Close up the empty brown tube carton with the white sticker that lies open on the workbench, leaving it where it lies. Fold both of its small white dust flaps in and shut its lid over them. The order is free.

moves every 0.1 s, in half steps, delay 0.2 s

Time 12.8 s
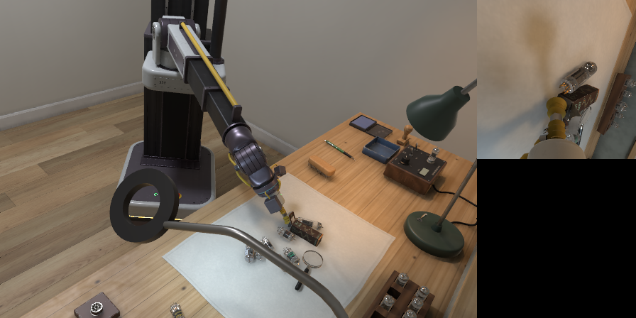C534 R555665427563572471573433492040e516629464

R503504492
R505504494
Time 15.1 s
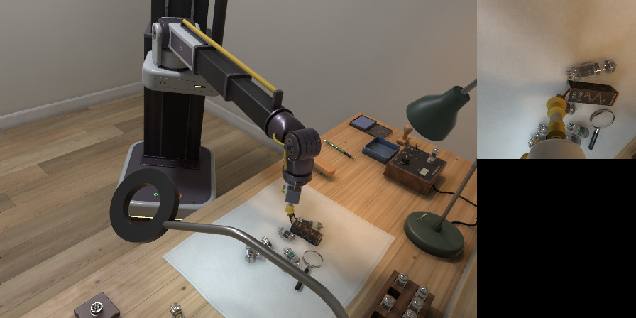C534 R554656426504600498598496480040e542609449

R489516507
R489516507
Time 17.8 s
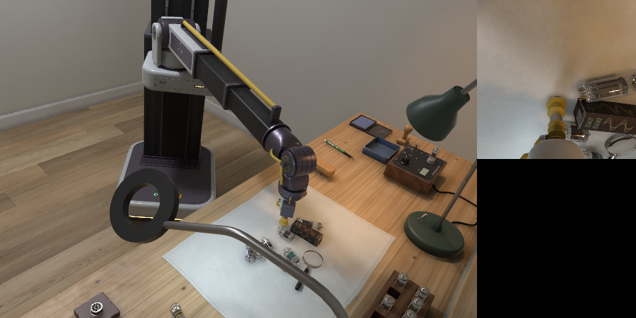C534 R550665429503600498598496480040e537615453

R485430511
R487432509
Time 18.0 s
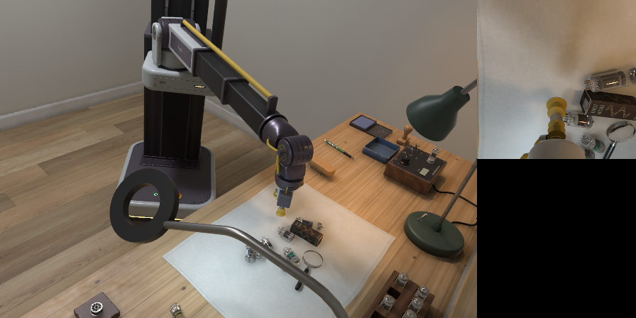C534 R548658430503600498598496480040e536609454

R493458505
R498484502
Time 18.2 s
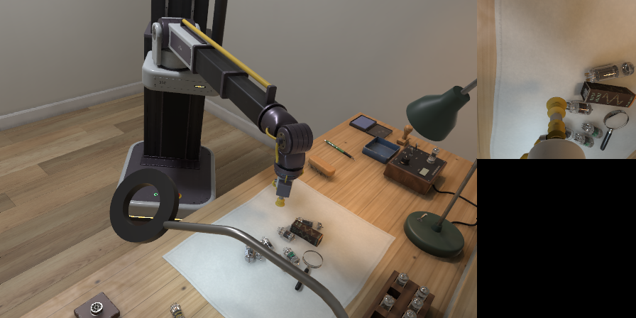C534 R546651432503600498598496480040e534603455

hold
R500500500
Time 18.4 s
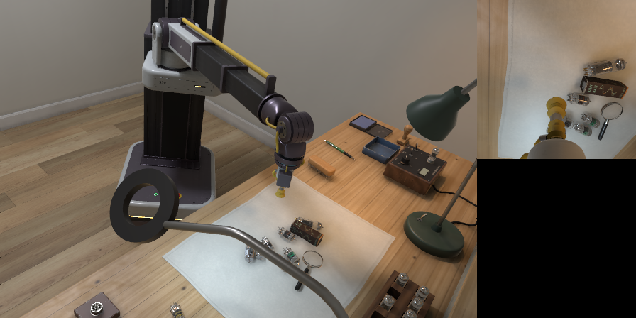C534 R546647432503600498598496480040e534601455

hold
hold
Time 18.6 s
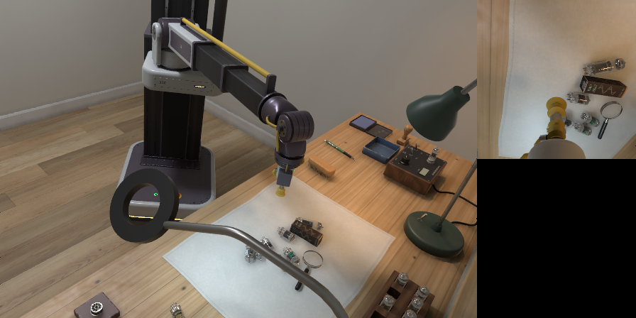C534 R546647432503600498598496480040e534601455

hold
hold
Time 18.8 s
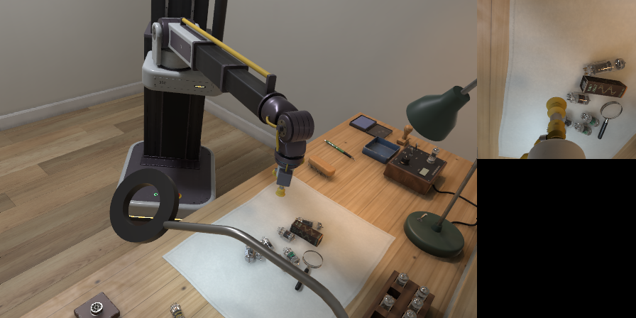C534 R546647432503600498598496480040e534601455

hold
hold
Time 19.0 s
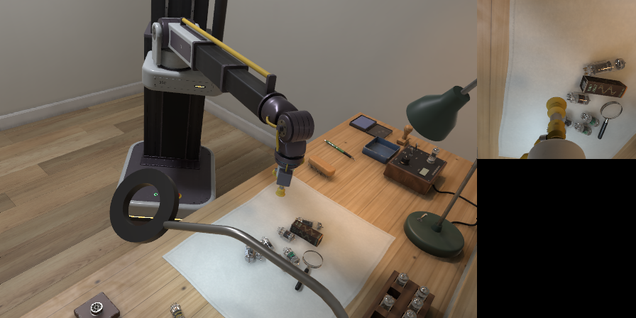C534 R546647432503600498598496480040e534601455

hold
hold
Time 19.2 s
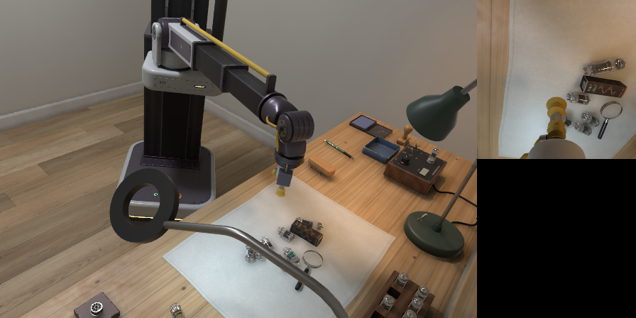C534 R546647432503600498598496480040e534601455

done
